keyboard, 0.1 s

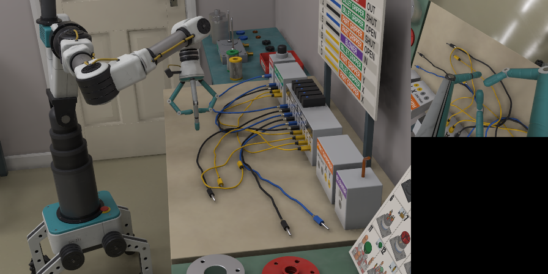R -75 760 1596, 6 90 -44, -11 44 89, 8, tips 0 0 200, 14 8 146, -13 8 146. Base. Camera 877, -3 45 89, 100 6 0

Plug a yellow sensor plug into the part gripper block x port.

B 0 -15 0.0
